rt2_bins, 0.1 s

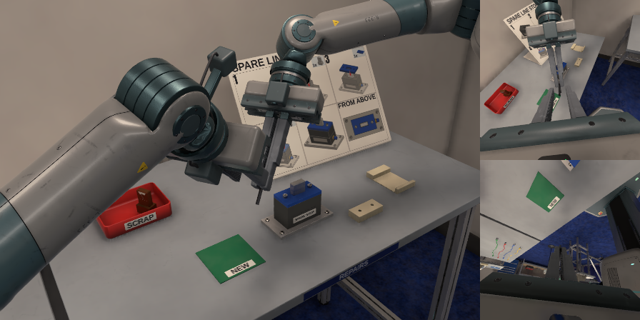R 499 -121 198, -18 69 -70, -97 -26 0, 4. L 483 -69 244, 18 -68 -71, -97 -26 0, 30. Base. Camera 122 359 586, 57 -65 -49, -77 -64 -5

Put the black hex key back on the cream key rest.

0 128 128 128 128 128 128 255 128 128 128 128 128 128 255 128 128 128
